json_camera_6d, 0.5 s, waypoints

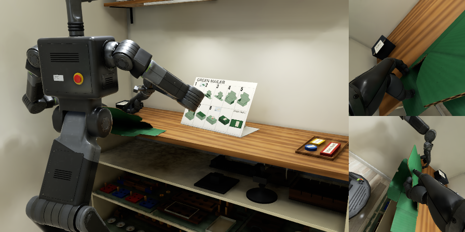R -200 2 1775, 2 96 27, -81 -14 57, 0, tips 38 83 86, 26 143 97, 6 40 64, -10 38 59, -22 37 54. L -447 26 2077, 0 96 28, -69 20 -69, 51, tips 14 -13 124, 23 -81 125, 6 -77 125, -10 -41 60, -21 -40 54. Base. Camera 1367, -3 -97 -25
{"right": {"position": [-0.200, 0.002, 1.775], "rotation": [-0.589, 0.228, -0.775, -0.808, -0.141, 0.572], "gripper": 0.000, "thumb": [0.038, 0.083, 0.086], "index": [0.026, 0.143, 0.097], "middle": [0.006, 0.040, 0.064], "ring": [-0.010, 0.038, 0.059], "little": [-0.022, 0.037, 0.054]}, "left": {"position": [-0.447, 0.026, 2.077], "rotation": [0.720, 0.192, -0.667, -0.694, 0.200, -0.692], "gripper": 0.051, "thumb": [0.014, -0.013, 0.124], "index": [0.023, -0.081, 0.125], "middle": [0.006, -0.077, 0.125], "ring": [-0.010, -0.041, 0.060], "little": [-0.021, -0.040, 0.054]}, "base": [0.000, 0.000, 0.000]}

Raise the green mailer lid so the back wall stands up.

{"right": {"position": [-0.201, 0.005, 1.775], "rotation": [-0.589, 0.227, -0.776, -0.808, -0.131, 0.575], "gripper": 0.000, "thumb": [0.037, 0.083, 0.086], "index": [0.027, 0.144, 0.097], "middle": [0.006, 0.040, 0.064], "ring": [-0.010, 0.038, 0.059], "little": [-0.022, 0.037, 0.054]}, "left": {"position": [-0.449, 0.045, 2.078], "rotation": [0.719, 0.194, -0.667, -0.695, 0.187, -0.695], "gripper": 0.036, "thumb": [0.015, -0.021, 0.124], "index": [0.023, -0.079, 0.125], "middle": [0.006, -0.077, 0.125], "ring": [-0.010, -0.041, 0.059], "little": [-0.021, -0.040, 0.054]}, "base": [0.000, 0.000, 0.000]}
